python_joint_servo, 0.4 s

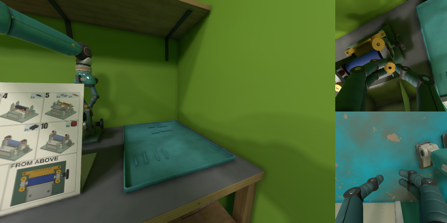R joints -1 34 -76 53 -31 -19 37, -82 -337 347, 0 0 -100, 34 94 0, 33, tips 0 -26 146, 12 24 147, -12 24 147. L joints 117 124 -113 76 -78 84 -76, 265 718 977, -3 4 -100, 65 -76 -5, 13, tips 0 16 144, 12 -14 145, -12 -15 145. Torso joints 449. Base. Head 46 11. Camera 170 67 1046, 68 71 -19, 72 -70 0
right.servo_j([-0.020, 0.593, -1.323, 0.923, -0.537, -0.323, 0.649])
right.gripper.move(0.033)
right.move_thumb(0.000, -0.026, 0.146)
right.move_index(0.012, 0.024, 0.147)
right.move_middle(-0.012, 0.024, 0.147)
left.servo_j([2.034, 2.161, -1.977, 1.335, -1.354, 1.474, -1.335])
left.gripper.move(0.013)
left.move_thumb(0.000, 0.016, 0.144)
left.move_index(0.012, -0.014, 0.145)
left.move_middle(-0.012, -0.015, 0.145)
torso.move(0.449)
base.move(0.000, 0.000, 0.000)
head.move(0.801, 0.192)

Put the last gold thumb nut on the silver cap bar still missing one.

right.servo_j([-0.019, 0.596, -1.323, 0.929, -0.535, -0.326, 0.648])
left.servo_j([2.045, 2.210, -1.960, 1.386, -1.373, 1.446, -2.208])
left.gripper.move(0.000)
left.move_thumb(0.000, -0.009, 0.131)
left.move_index(0.012, 0.006, 0.136)
left.move_middle(-0.012, 0.006, 0.136)
torso.move(0.448)
head.move(0.801, 0.191)
